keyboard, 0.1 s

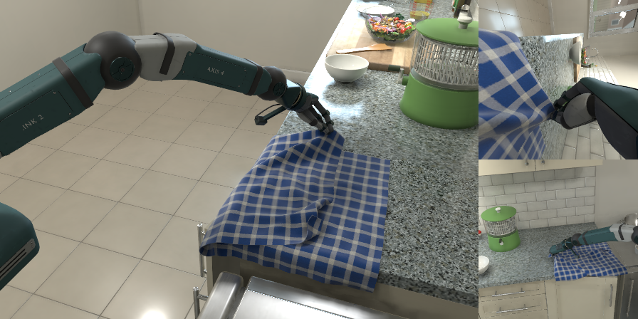R 227 552 982, 65 74 -17, 29 -3 96, 0, tips 14 46 122, 21 56 126, 4 47 122. Camera 1523, 0 55 84, 100 -1 0

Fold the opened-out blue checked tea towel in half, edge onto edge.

-
